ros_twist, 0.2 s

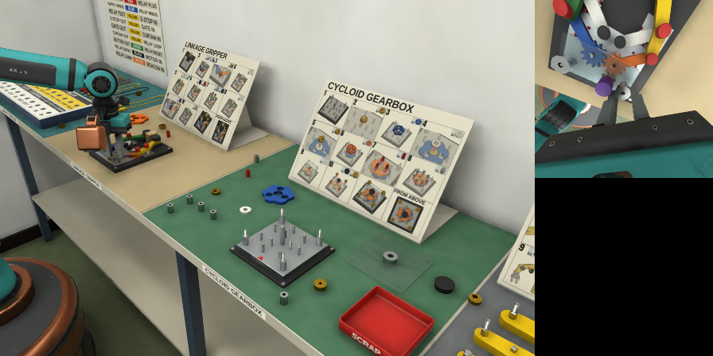R 390 -320 899, 0 0 -100, 36 -93 0, 23. Base. Camera -473 -1258 1498, 77 39 -50, 44 -90 0

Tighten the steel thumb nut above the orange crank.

twist: {linear: {x: -0.001, y: 0.002, z: 0.000}, angular: {x: 0.00, y: 0.00, z: -0.02}}
gripper: {position: 0.000}
cmd_vel: {linear: {x: 0.000, y: 0.000}, angular: {z: 0.00}}
